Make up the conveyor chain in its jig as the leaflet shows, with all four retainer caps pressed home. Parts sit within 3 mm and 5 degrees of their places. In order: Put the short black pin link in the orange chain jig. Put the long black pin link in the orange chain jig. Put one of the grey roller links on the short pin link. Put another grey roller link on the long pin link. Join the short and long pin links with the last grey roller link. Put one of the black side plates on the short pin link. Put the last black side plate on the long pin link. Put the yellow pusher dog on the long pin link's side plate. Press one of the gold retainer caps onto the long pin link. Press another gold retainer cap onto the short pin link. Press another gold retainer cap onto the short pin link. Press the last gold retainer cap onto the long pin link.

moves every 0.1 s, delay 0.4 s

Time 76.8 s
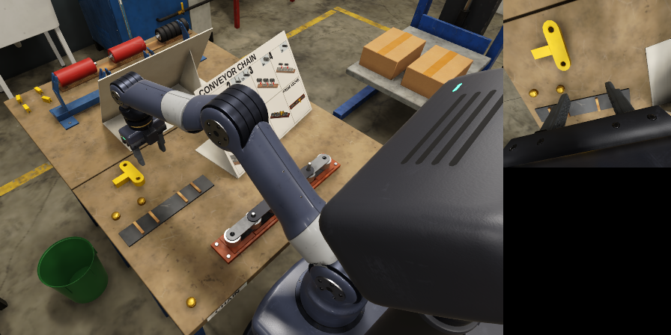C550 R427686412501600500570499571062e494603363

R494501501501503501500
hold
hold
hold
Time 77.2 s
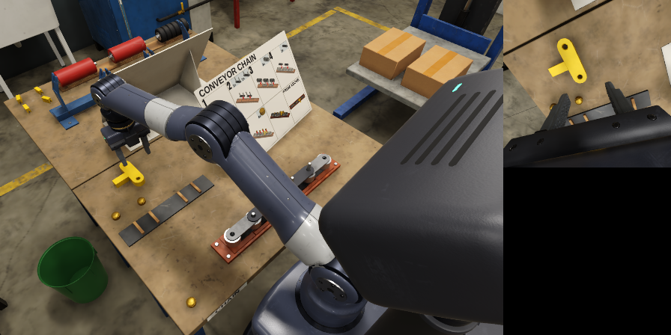C550 R417688413501600500579499561062e485615365

hold
hold
hold
R502498500
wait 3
R496506499499494500500
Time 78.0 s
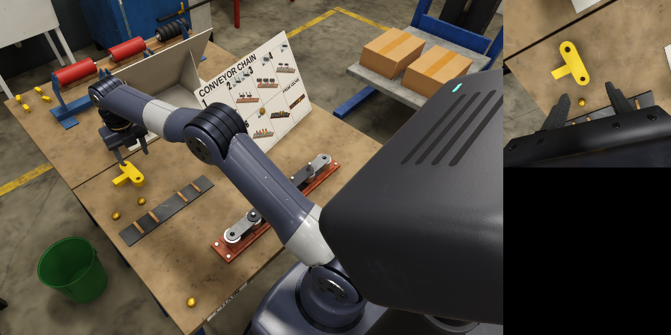C550 R416688414500600501580500560062e484616365

R490515498499489500500
R490529498500490500500
R495538498500493500500
R499540499
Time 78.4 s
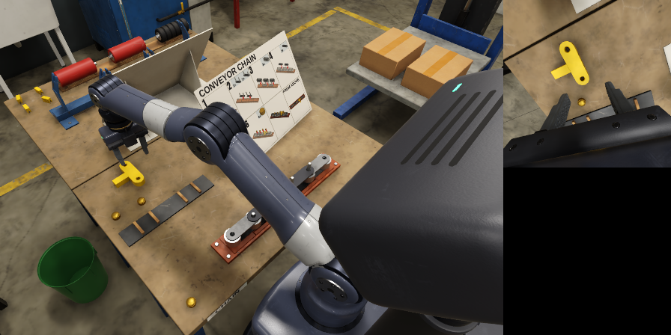C550 R416688414500600501580500560062e484616365

R500536499
R500527499
R500519499
R501508500
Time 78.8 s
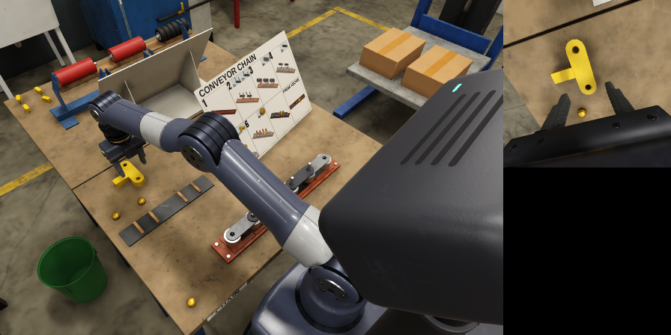C550 R412700413500600500571500570062e480623367

R501502500
R501499500
hold
R501499500500499500460
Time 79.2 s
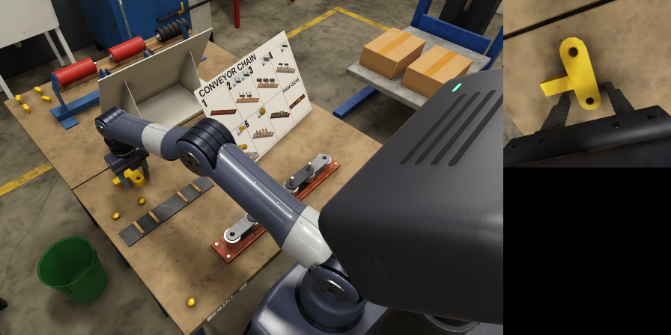C550 R411713413500600500571500570062e478628368

R501499500500499500460
R501499500500500500460
R501499500500500500460
R502499500500500500462
hold
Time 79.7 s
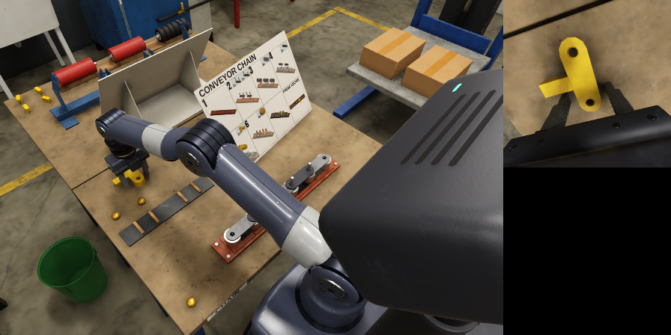C550 R411713413500600500571500571056e478628368

R501497500
R501490500
R501480500500498501500
R502467501500493501500
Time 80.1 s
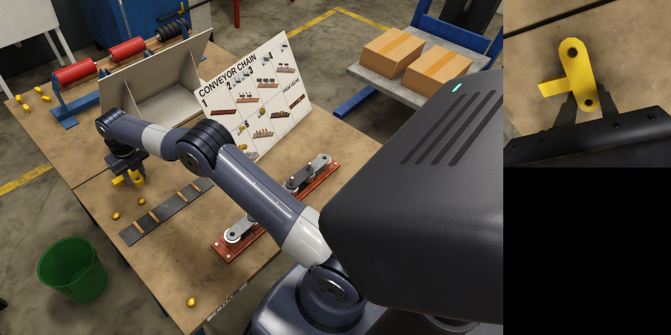C550 R411713413501600500570500571035e478628368

R506458501500489500500
R513455500500487500500
R522455499500485500500
R535463498500484500500
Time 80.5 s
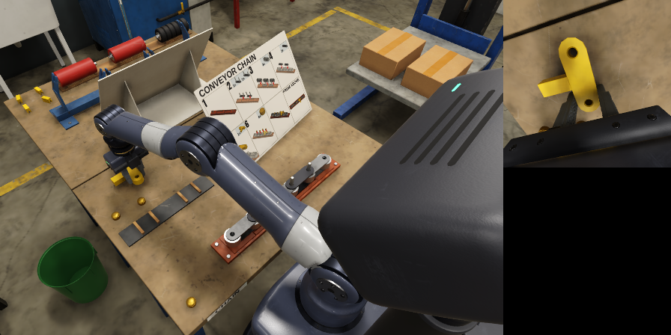C550 R411709413500600500570500572034e479627368

R544472498500484500500
R551482498500485500500
R553491497500485500500
R554495498500485500500
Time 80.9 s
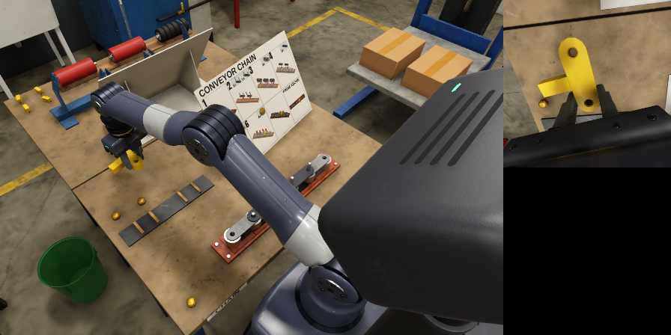C550 R417691413500600500555500584034e485616365

R555495499500484499500
R555495499500484499500
R556495498500484500500
R554495497500485500500
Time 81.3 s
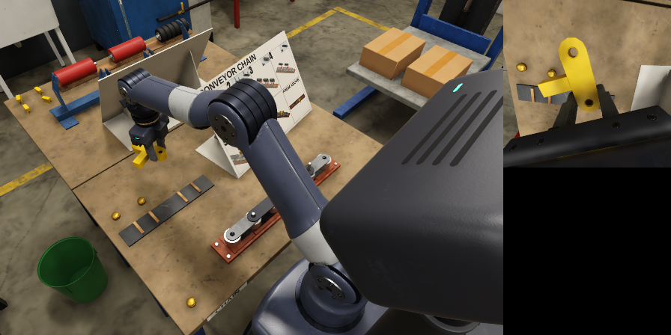C550 R437683412500600500534500594034e499598361

R553494497500485499500
R554494498500485499500
R553495499500485500500
R554496498500484500500
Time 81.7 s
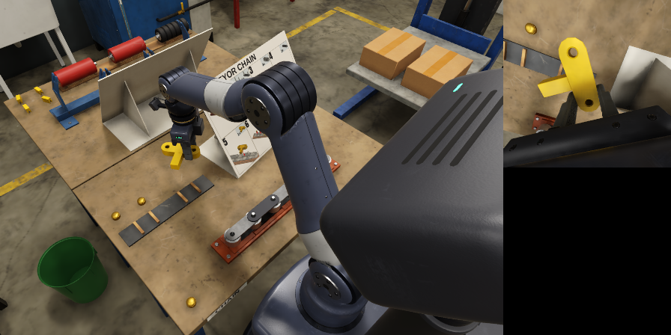C550 R461681413500600500510500600034e514587357

R554496497500484500500
R554496497500485499500
R554496498500485499500
R553495498500484500500
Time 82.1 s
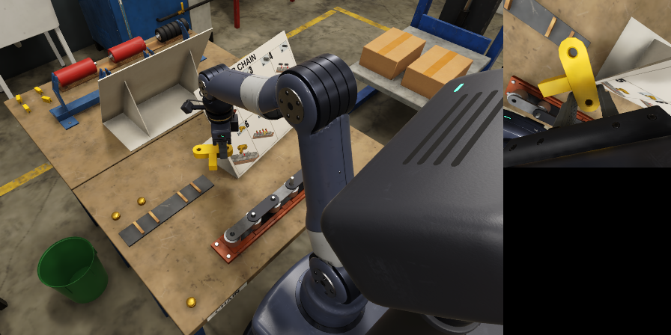C550 R484680412500600500487500599034e527581351

R553495497500484500500
R554498497500484499500
R554502497500485499500
R548509498500486499500
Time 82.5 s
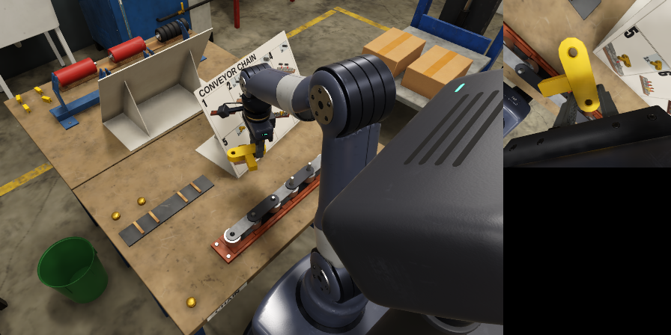C550 R504678412500600500467500594034e537577345

R538515499500488499500
R523518501500491499500
R511518501500493500500
R504513500500495500500
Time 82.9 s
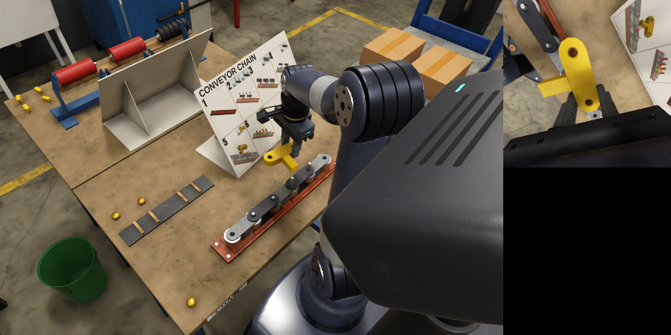C550 R530678411499600500443500582034e544575340

R501508499
R500504500500499500500
R500501500
hold
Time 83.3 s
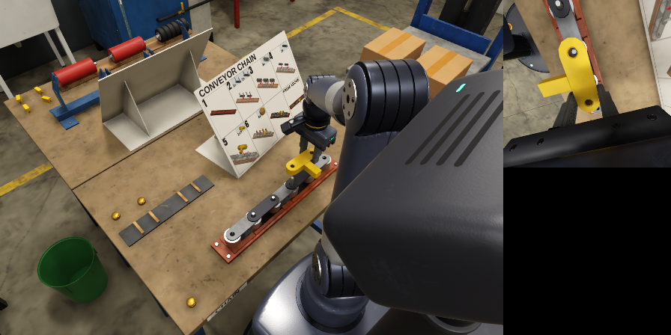C550 R541684411500600500433500574034e546576343

hold
hold
hold
R499500500
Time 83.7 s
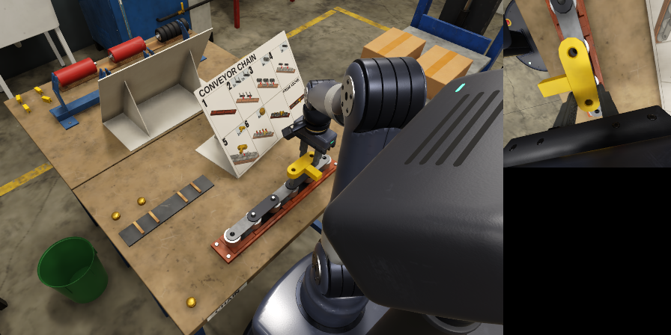C550 R542687411500600500430500571034e546576345

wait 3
R500505499501499500500
R500511499501498501500
R500511500500498501500
R500509500
R499510500
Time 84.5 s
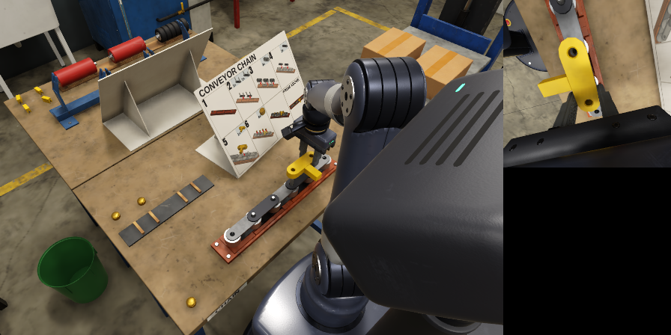C550 R541687411500600500430500571034e546576345

R499512500
R500512500
R500511500
R500509500
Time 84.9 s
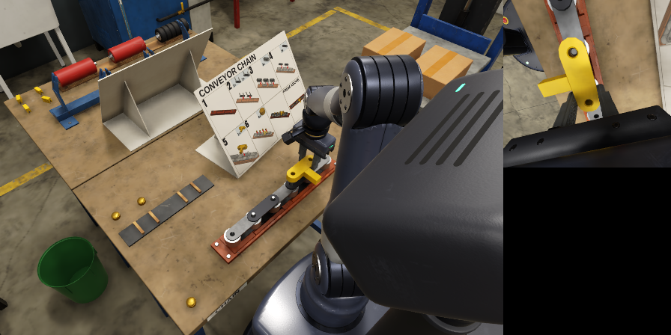C550 R541692411499600500428499570034e546577348

R499506500
R499503500
hold
hold
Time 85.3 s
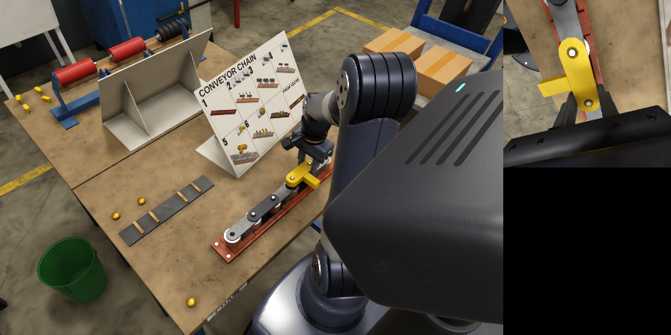C550 R541696411499600500428499570034e546578351

R500500500500500500500
hold
hold
hold
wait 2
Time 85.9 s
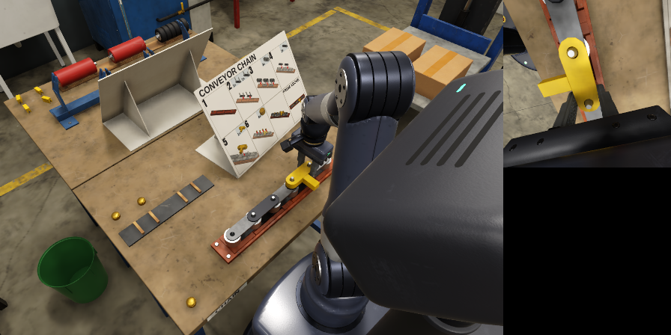C550 R541698411500600500428500570034e545579352

hold
hold
R500500500500500500515
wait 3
R500498500
R500491500500500501500
R498482500500501501500
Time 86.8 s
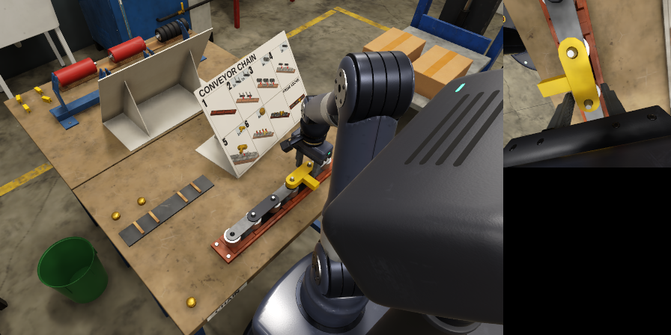C550 R541698411500600500428500570047e545579352

R494471499500505501500
R486467499500509500500
R469475496500513500500
R454489493500516500500
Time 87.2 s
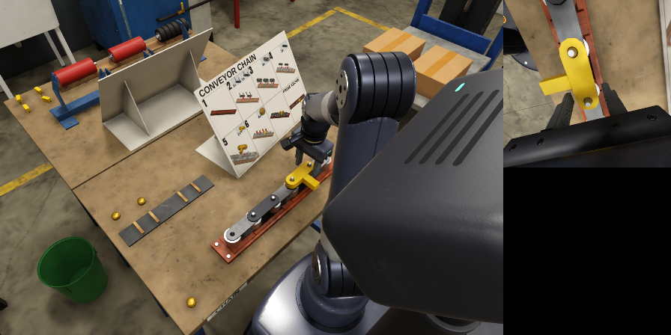C550 R541697411500600500428500570049e546578351

R447501492500517500500
R446507493500518500500
R446511493500518501500
R447512493500518501500
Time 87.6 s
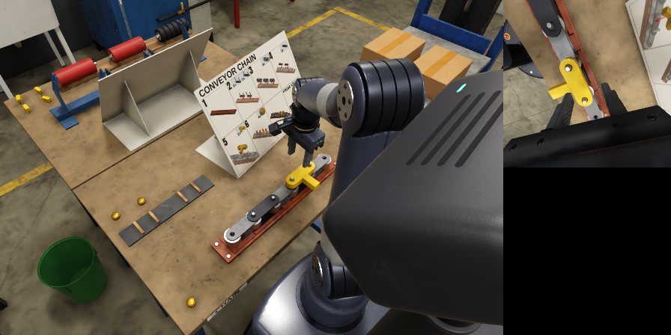C550 R531685410499600501440499580049e544576343

R446511493500518501500
R447510493500518501500
R446510492500518501500
R446510492499518501500
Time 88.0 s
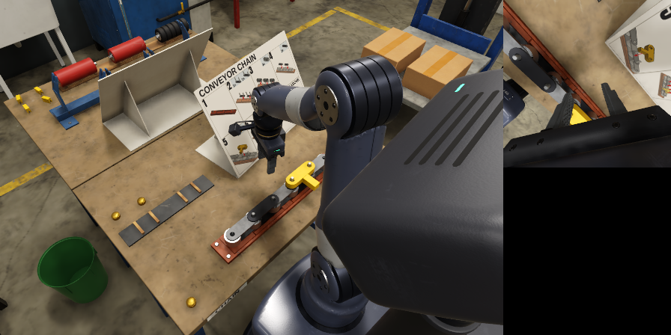C550 R508688406500600501463499593049e538577344

R446510494499517501500
R446510495500517501500
R444510493500518501500
R445509492500518501500
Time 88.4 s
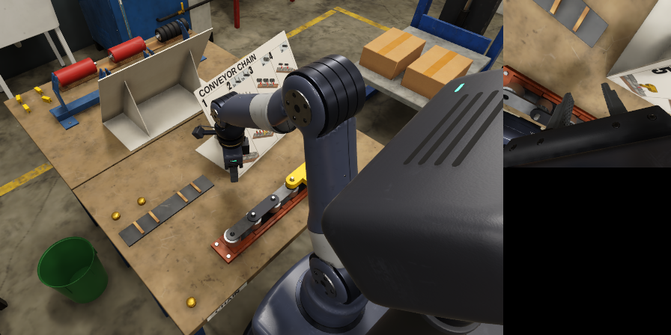C550 R485692402500600501490499599049e527580349

R446510493500518501500
R447511494500518501500
R447511494500518500500
R449511494500517500500
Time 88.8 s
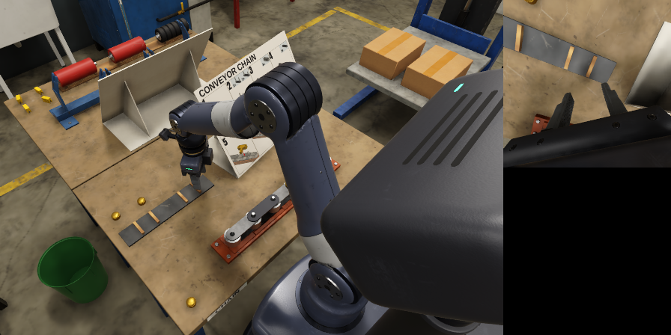C550 R461696399500600501516499599049e513586353

R454509494500515501500
R461507495500513501500
R471505496500511501500
R480503497500508501500
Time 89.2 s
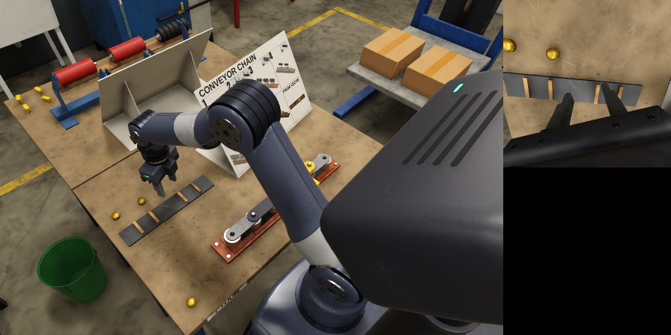C550 R438701396501600501542499591049e499595355

R487501498500505501500
R493501498
hold
R500499500
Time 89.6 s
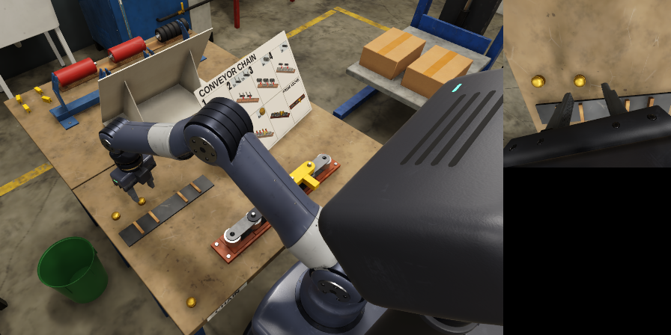C550 R422704393501600501558499581049e488605356

hold
hold
hold
hold
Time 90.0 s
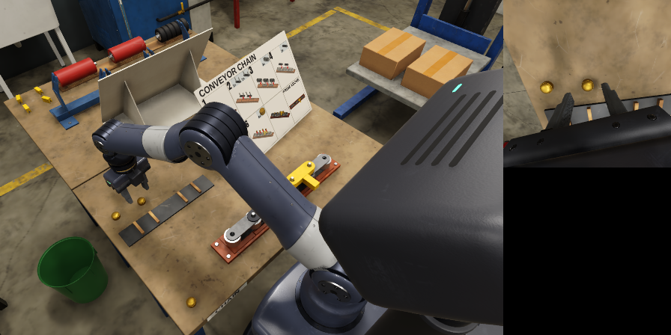C550 R419704393500600501560499580049e485608356

R502499500
R503498500
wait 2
R501500499500501500500
R501505499
R501510500
R501514500
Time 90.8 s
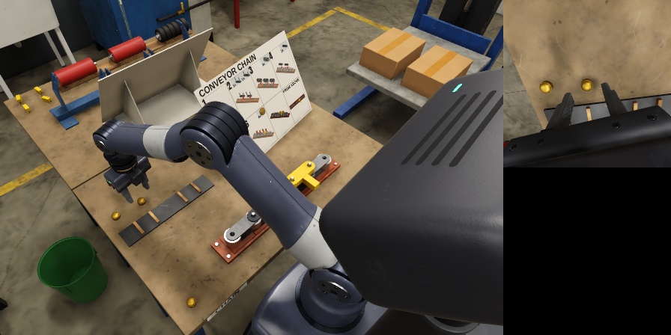C550 R419704393500600501560499580049e485608356

R501515500
R501513500
R502510500
R502507500
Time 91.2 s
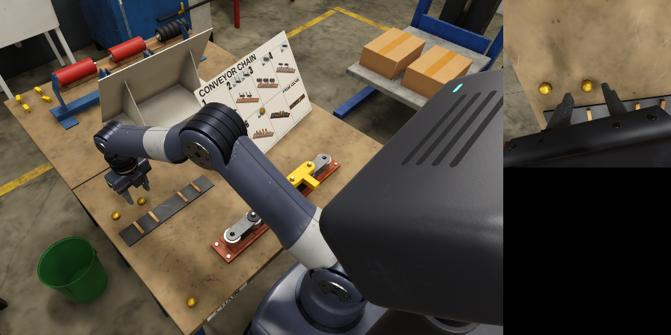C550 R419707393500600500561499579049e485609356

R502504500
hold
hold
hold
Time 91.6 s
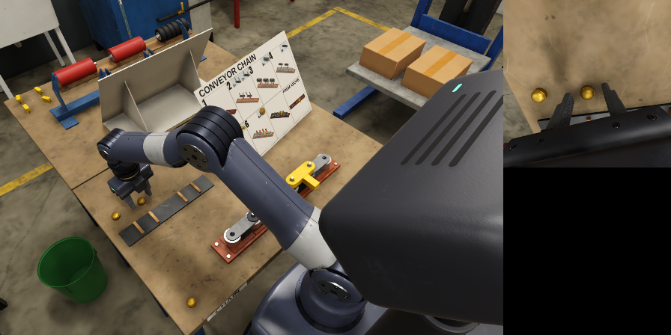C550 R419713393500600500561499579049e483611357

R501499499500500501460
R501499499500500501460
R501499500500500500460
R501498500500500500464
R501499500
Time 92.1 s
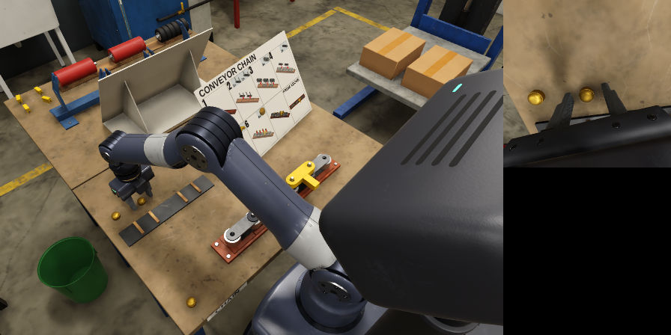C550 R419714393500600500561499579049e483612357

hold
R501494500
R502486500
R510480500
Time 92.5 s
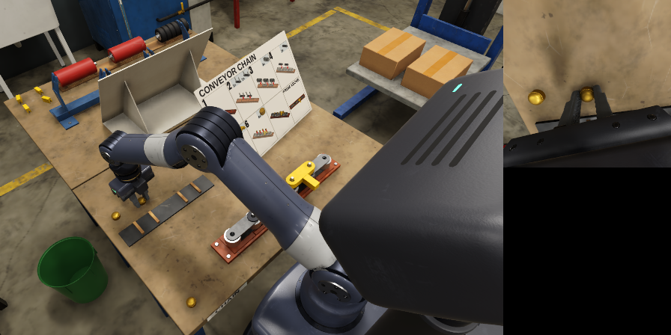C550 R419714393500600500561500579023e483611357

R523477500
R535478501500499500500
R544482501
R549487501500498500500
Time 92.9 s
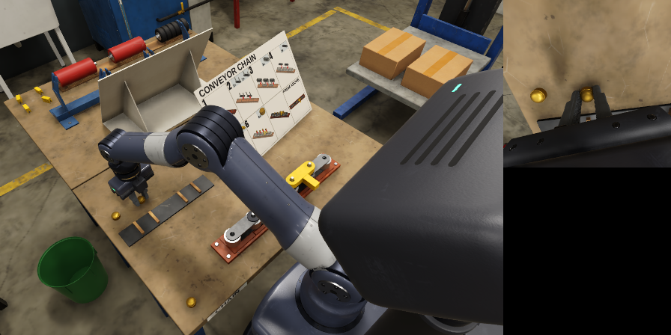C550 R419711393500600501561500579022e484610357

R552490502
R553490502499498499500
R552489502
R551489502500499500500
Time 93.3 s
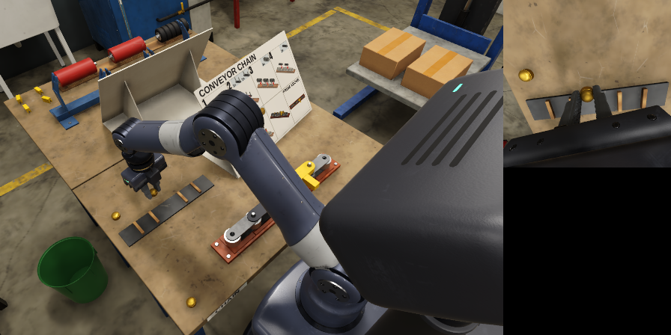C550 R432703393499600501560500580022e494599355

R552489502500499500500
R550490502500498499500
R551489503500498499500
R552489503
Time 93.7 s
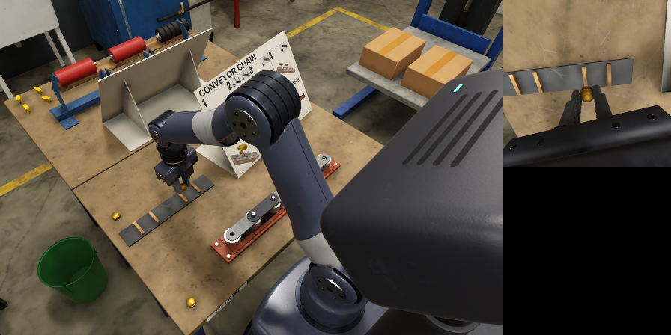C550 R452699395500600500558500581022e508589353

R552490502500499500500
R552491501500498499500
R553491501500498499500
R553492501
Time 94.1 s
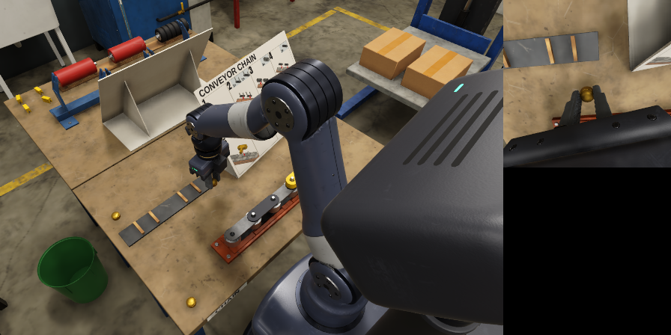C550 R474695396499600500556500583022e521582349

R552492501500499500500
R548493501500498499500
R543494501
R536496502500499499500
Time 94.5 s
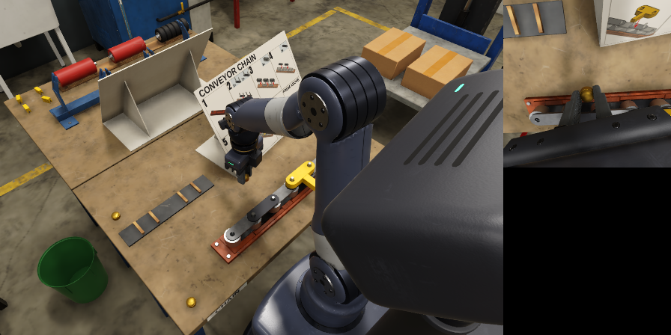C550 R499690397499600500554501584022e534577343

R528497502
R519499501
R512499501
R506499501
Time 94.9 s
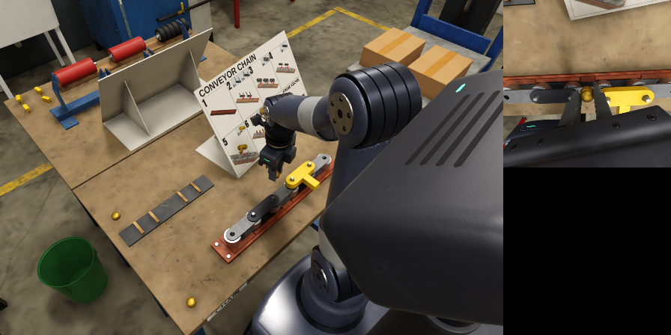C550 R519688398499600500552501585022e542575337

R502500500500499500500
R501500500
hold
hold
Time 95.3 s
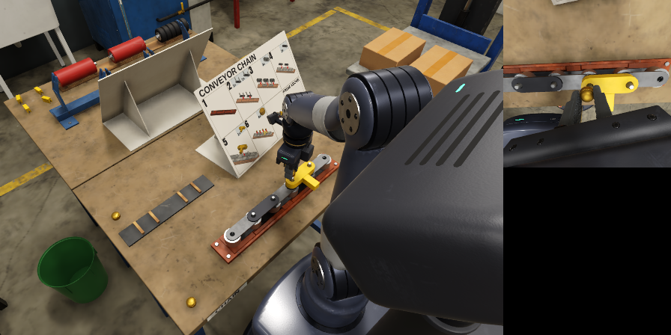C550 R528687398499600500552501585022e544574336

hold
hold
R499500500
hold
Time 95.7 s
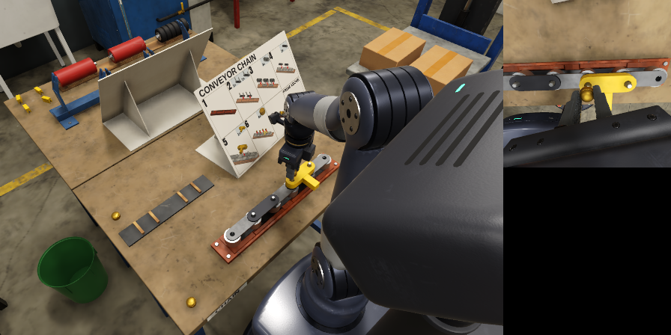C550 R529687399499600500551500586022e544574336

hold
R500500500
hold
R500501500
R501505500
R503509500500500499500
R503509500
R501508499
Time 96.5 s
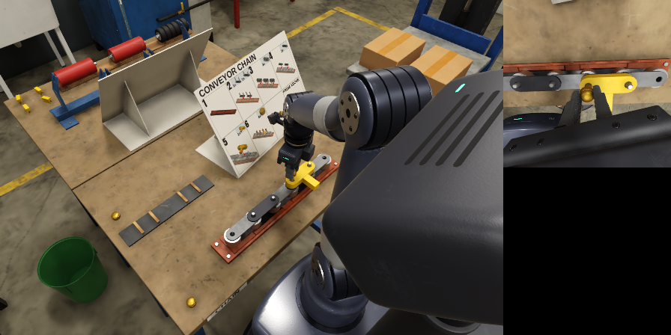C550 R529687399499600500551500586022e544574336

R500507500
R500506500
R500507500
R500507500
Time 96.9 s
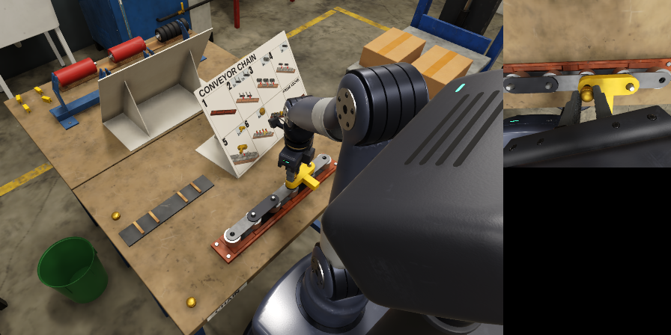C550 R529691399500600500551500586022e544575338

R500507500
R500508500
hold
hold
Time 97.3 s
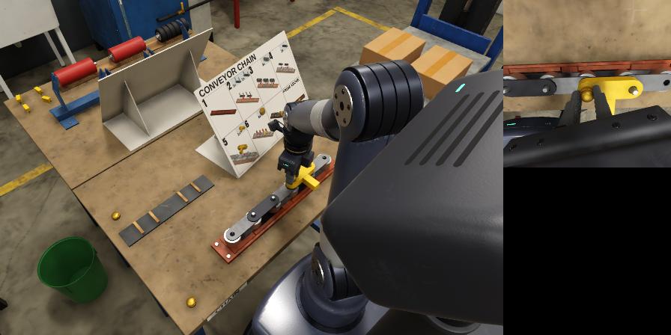C550 R529693399500600500551500586022e543575340

R500505500
R500503500
hold
hold
R500500500
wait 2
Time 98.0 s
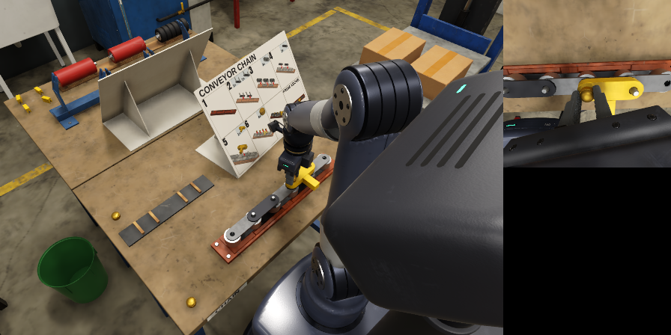C550 R529694399500600500551500586022e543575341

hold
hold
hold
hold
hold
R500500500500500500524
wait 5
R501498500
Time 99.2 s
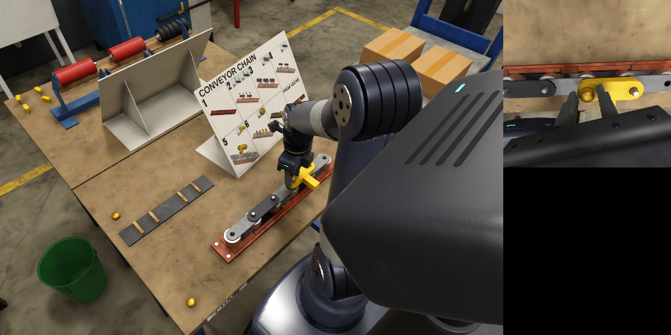C550 R529694399500600500552500586038e543575341

R501491500
R500485497
R491483488
R481486477500501500500
R473495467
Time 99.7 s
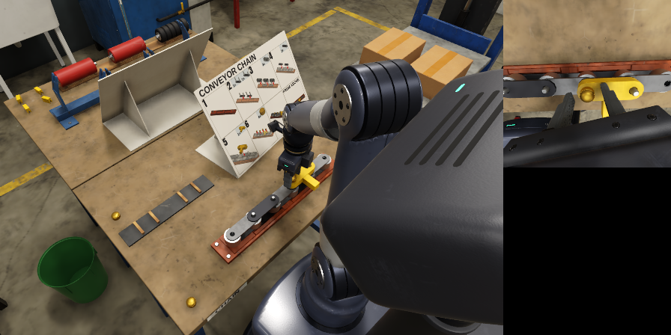C550 R529694399500600500551500586046e543575341

R468504461500502500500
R466509459
R467510459500502501500
R467510460
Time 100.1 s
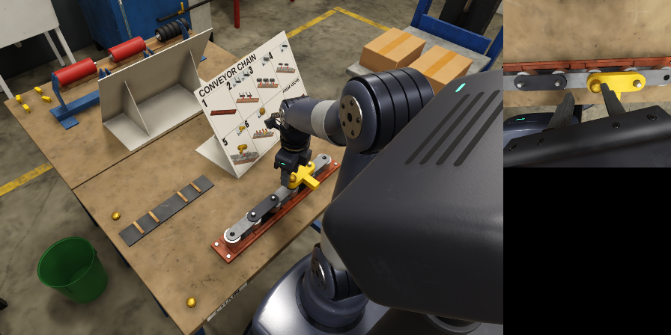C550 R525687394501600500552500585046e544574332

R466510460499501501500
R465510459499502501500
R466510459
R465509460499501501500
